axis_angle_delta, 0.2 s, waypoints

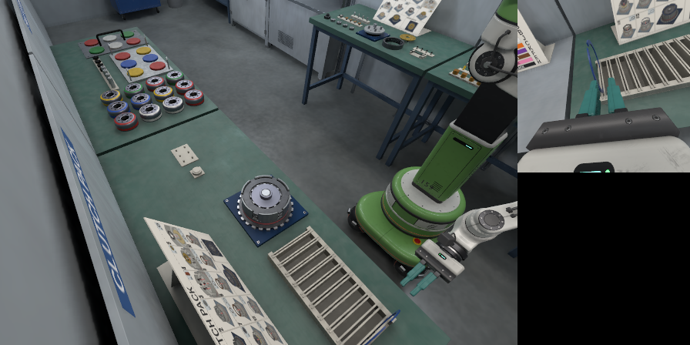R 826 238 1014, 88 -1 -48, -5 -100 -7, 18. Base. Camera 1280 207 1721, -38 -54 -75, -82 58 1

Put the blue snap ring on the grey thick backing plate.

position: 2.6 1.9 -1.3; rotation: -0.83 0.28 0.48 4.5
base: 0.0 0.0 0.0
